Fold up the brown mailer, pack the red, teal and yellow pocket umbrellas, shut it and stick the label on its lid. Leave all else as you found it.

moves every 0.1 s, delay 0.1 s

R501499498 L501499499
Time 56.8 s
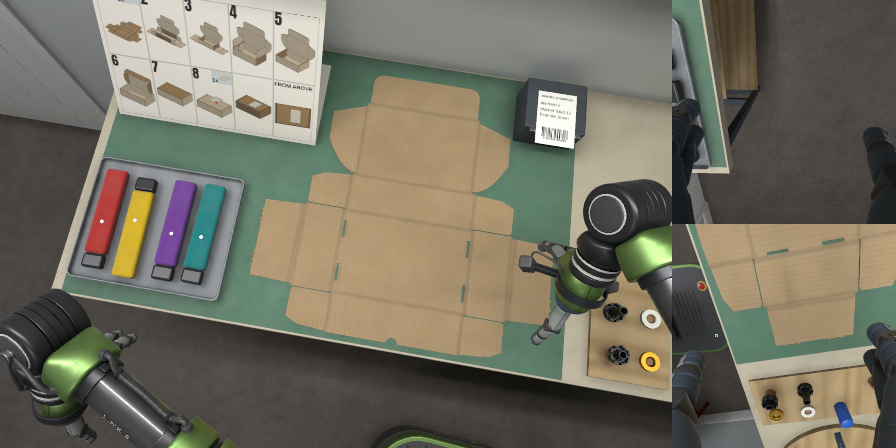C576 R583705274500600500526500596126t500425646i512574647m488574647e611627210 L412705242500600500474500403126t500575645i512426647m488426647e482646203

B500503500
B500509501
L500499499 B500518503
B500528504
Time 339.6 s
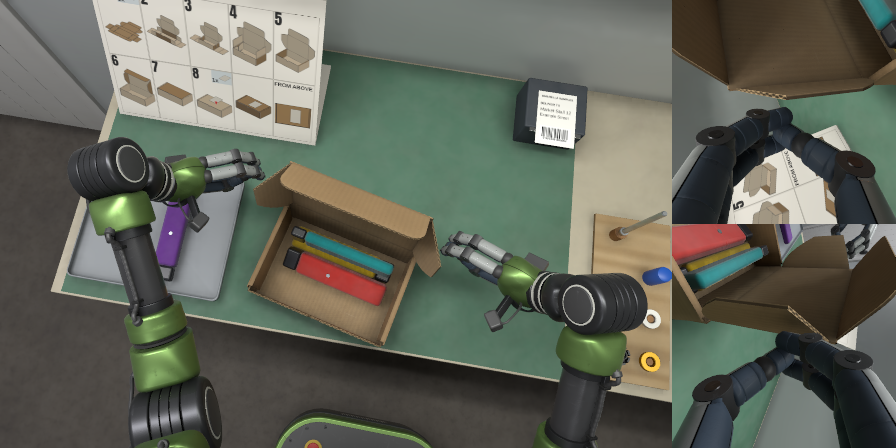C576 R546698292429542556467409526000t500499643i512502645m488503645e570693186 L468698325585543530460590486000t500500643i512498646m488496645e446682230

R491497507 L512498497
R493498502 L507498495
R493498500 L505498493
R493498499 L505499493
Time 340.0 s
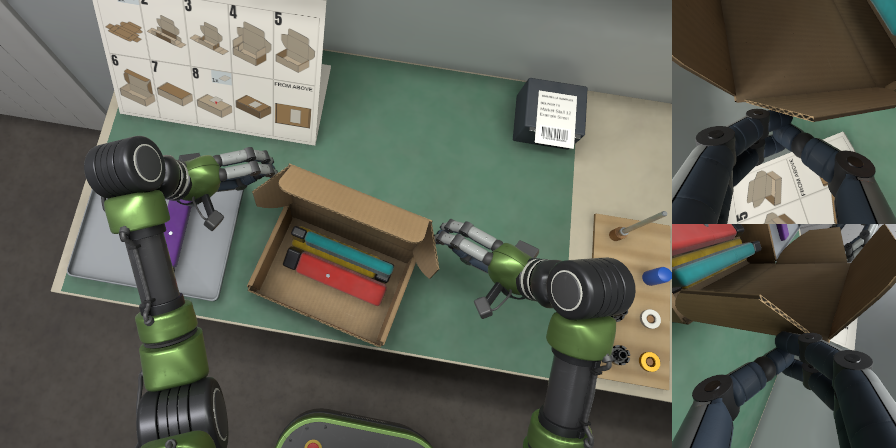C576 R543697295429542556467409527000t500499643i512502645m488503645e570692190 L473697325585543530460590486000t500500643i512498646m488496645e448682229

R493499499 L506500494i500510495
R493499500 L506500495
R494499501m500492496 L506500496
R495499501 L506500497
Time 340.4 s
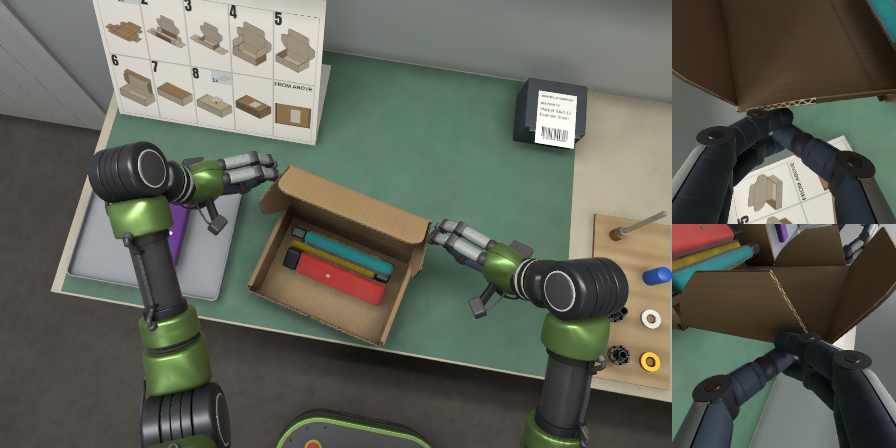C576 R541696295429542556467409526000t500499643i512501645m488503645e569692190 L474697323585543530460590486000t500500643i512498645m488496645e449683228

R495499501 L506500497500501500500
L506500497
R496499500
L505499498
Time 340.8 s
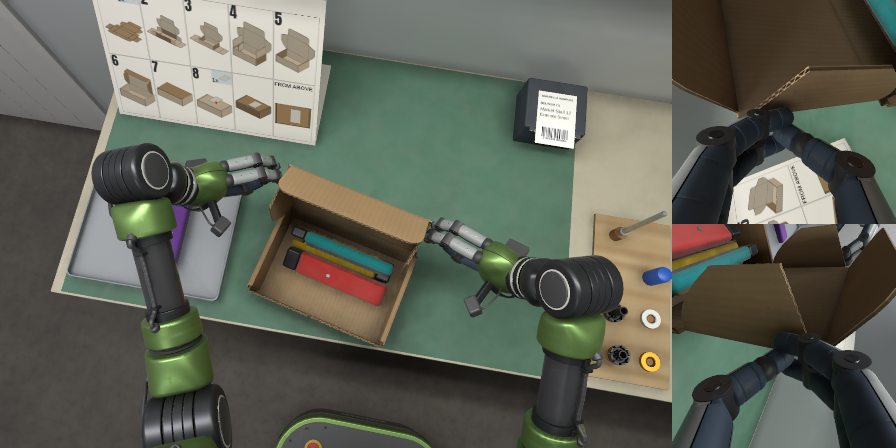C576 R539696296429542556467409526000t500499643i512500645m488503645e568691190 L475697323585543529460590486000t500500643i512499645m488496645e449684228

hold
hold
hold
hold
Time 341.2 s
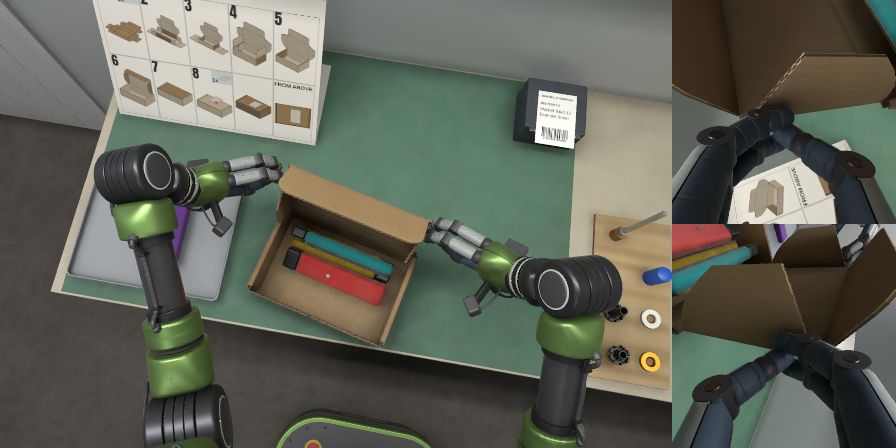C576 R539696296429542556467409527000t500499643i512500644m488503645e568691190 L476697322586543529460590486000t500500643i512499645m488496645e450684227

R497500498 L501500497
R496501495 L501500495
R495501492 L500501493
R494502490 L499501490
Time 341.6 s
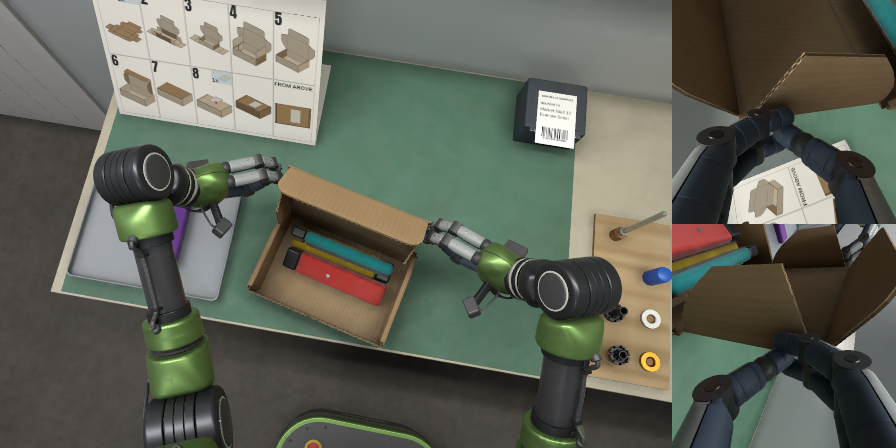C576 R539696295429542556467409526000t500499643i512501645m488503645e568691190 L476697322586543529460590486000t500500643i512499645m488496645e450684227

R494503488 L497502487
R493504487 L497503485
R493505486 L496504484
R493505486 L496504484
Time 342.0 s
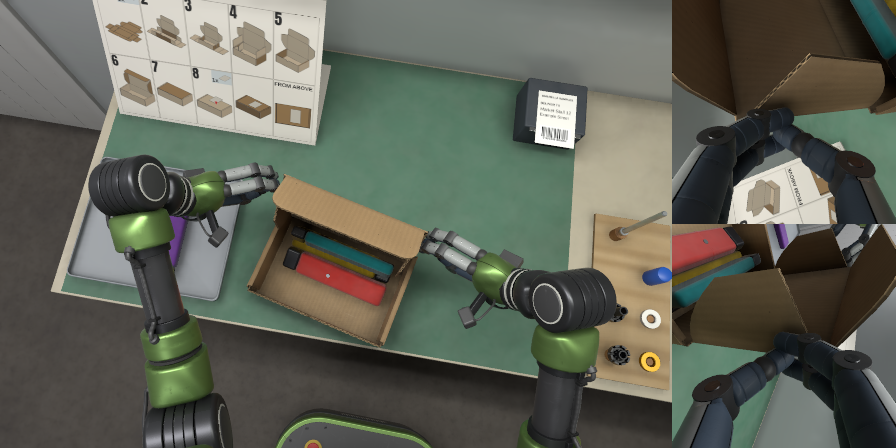C576 R537697292429542556467409526000t500499643i512501645m488503645e568693186 L474698318586543529460590486000t500500643i512499645m488496645e449686224

R494506487 L496505484
R494506487 L497505486
R495504491i500491496 L499504490
L500502494
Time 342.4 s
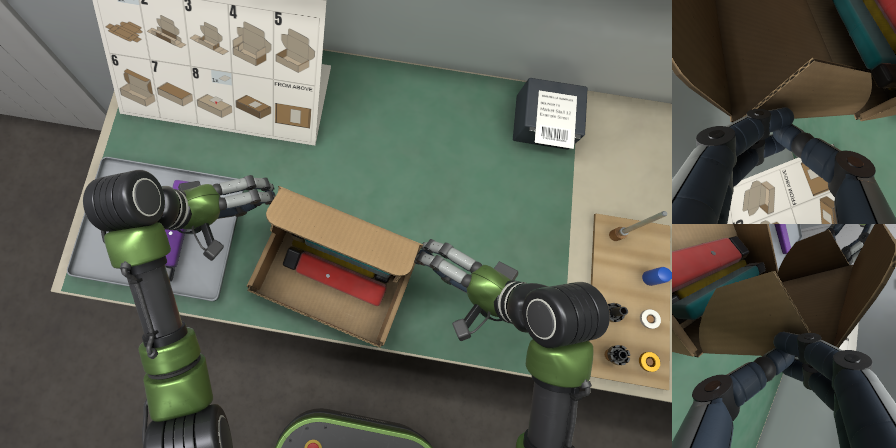C576 R535699288429542556467409526000t500499643i512501645m488503645e567694182 L472699314586543529460590486000t500500643i512499645m488496645e449688220

hold
hold
hold
L494499501
L486500504
